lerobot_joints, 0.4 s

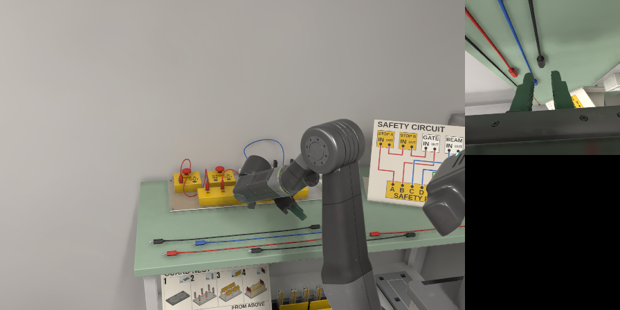R joints -26 27 95 -39 83 -49, 487 -4 902, 0 -69 -72, 100 -1 1, 23. Torso joints 275. Base. Camera -498 411 1575, 89 -17 -41, -18 -98 2
{"j1.pos": -25.8, "j2.pos": 26.6, "j3.pos": 95.2, "j4.pos": -38.8, "j5.pos": 82.6, "j6.pos": -49.3, "grip.pos": 21, "t1.pos": 274.8, "forward.pos": 0.0, "left.pos": 0.0, "turn_left.pos": 0.0}

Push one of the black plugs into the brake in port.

{"j1.pos": -26.1, "j2.pos": 27.5, "j3.pos": 95.4, "j4.pos": -39.5, "j5.pos": 83.5, "j6.pos": -49.3, "grip.pos": 21, "t1.pos": 274.8, "forward.pos": 0.0, "left.pos": 0.0, "turn_left.pos": 0.0}
